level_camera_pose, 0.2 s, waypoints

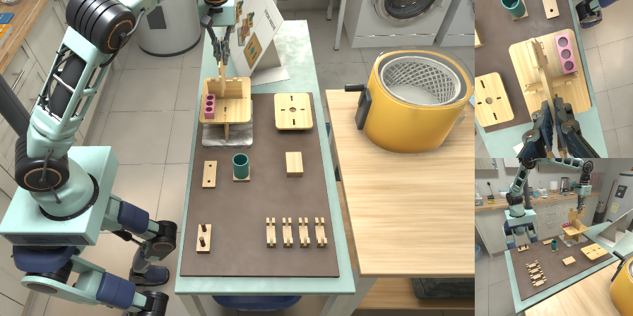R -78 668 891, 0 100 0, -100 0 2, 5. Base. Camera 953, -4 79 61, 100 5 0
R480667473500600500400500502005 B500500500

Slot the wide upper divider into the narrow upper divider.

R481669473499600499400499503000
